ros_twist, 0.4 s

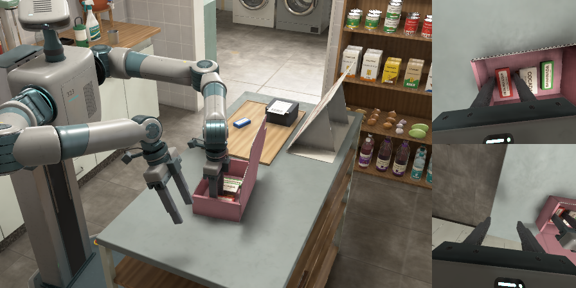R 629 -314 181, 35 1 -94, -2 100 0, 75. L 645 -67 38, 0 1 -100, -1 100 1, 54. Base. Camera 1033 -1204 992, -28 81 -52, 95 31 -1

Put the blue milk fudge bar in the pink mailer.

right_twist: {linear: {x: 0.000, y: 0.000, z: 0.000}, angular: {x: 0.00, y: 0.00, z: 0.00}}
right_gripper: {position: 0.075}
left_twist: {linear: {x: -0.001, y: -0.001, z: 0.073}, angular: {x: 0.00, y: 0.00, z: 0.00}}
left_gripper: {position: 0.054}
cmd_vel: {linear: {x: 0.000, y: 0.000}, angular: {z: 0.000}}
